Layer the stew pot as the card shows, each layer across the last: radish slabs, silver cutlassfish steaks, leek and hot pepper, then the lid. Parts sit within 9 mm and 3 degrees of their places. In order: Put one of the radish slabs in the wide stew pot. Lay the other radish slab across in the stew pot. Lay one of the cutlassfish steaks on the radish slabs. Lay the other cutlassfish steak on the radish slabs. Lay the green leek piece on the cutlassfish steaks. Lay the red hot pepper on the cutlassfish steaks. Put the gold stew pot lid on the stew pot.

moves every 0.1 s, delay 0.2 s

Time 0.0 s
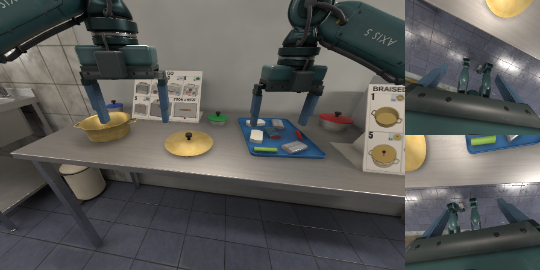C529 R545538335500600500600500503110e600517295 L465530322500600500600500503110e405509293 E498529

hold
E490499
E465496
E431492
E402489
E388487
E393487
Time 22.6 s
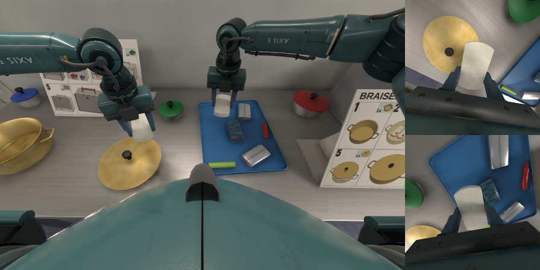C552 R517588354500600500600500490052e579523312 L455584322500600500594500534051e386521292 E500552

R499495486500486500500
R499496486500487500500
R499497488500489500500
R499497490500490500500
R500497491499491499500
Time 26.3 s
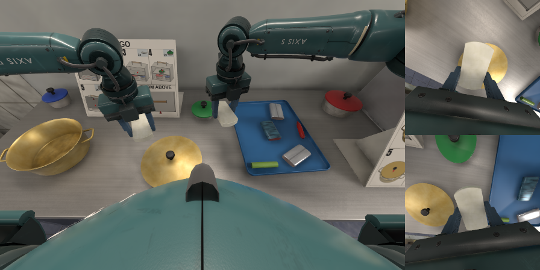C552 R516584341500600500594500534052e582521310 L455584322500600501594500534051e384521292 E500552

B500539499
B501539499
B501539499
B500539500
B500539500
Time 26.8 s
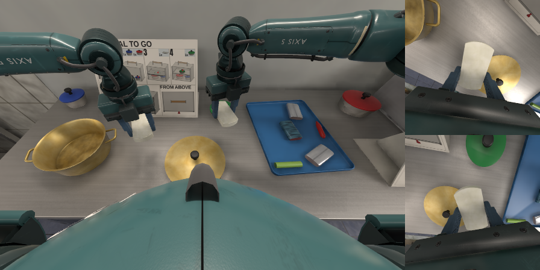C552 R516584341500600500594500534052e582521310 L455584322500600501594500534051e384521292 E500552

B500539499
B500539499
B500538500
B501537500
B501536499
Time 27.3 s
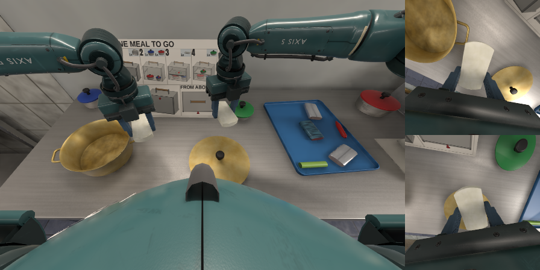C552 R516584341500600500594500534052e584521310 L455584322500600501594500534051e386521292 E500552

B500535499
B500534500
B500532500
B500531499
B500529499
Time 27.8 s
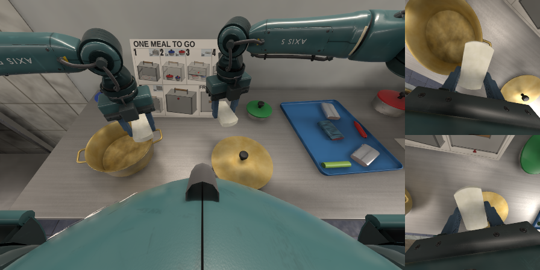C552 R516584341500600500594500534052e584521310 L455584322500600501594500534051e386521292 E500552

B500527500
B500525500
B500523499
B501521499
B501519500
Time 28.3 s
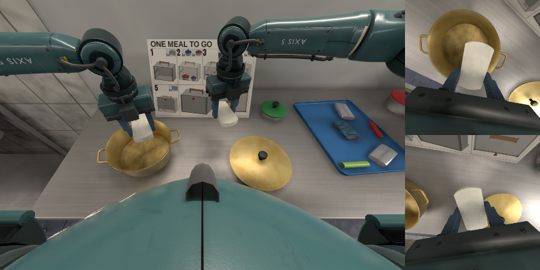C552 R516584341500600500594500534052e583521310 L455584322500600501594500534051e385521292 E500552

B500516500
B500514500
B500511500
B500509500
B500506500
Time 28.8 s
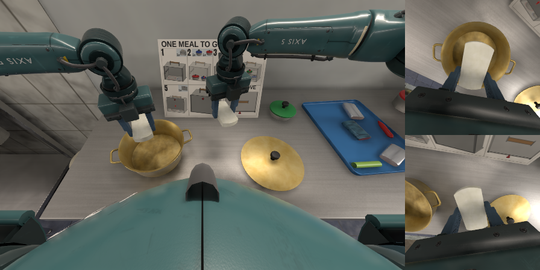C552 R516584341500600500594500534052e584521310 L455584322500600501594500534051e386521292 E500552

B500504500
hold
hold
L500502499
L500506498
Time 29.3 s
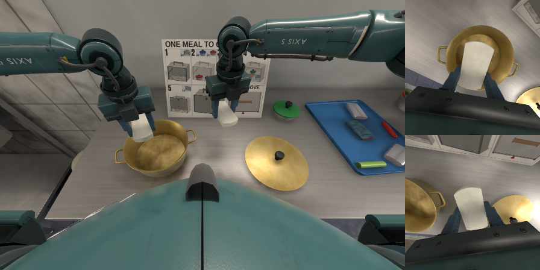C552 R516584341500600500594500534052e584521310 L455584322500600501594500534051e386521292 E500552

L499512495
L498517493
L498522493
L498526492500499500500
L499529492
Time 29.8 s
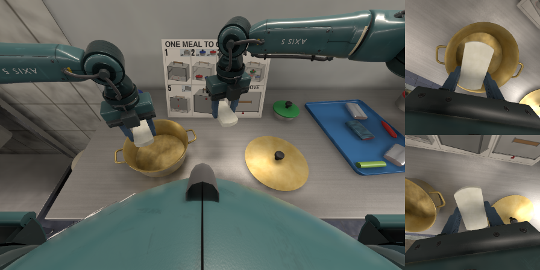C552 R516584341500600500594500534052e584521310 L454592319500600501594500534051e385524292 E500552

L499531493
L500530496
L500527499500499500500e504510505
L500524500e504507505
L501520500
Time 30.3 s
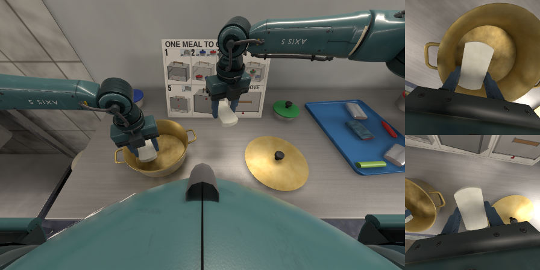C552 R516584341500600500594500534052e584521310 L454608316500600500594500535051e386531294 E500552

L500513500
L499508500
hold
hold
hold
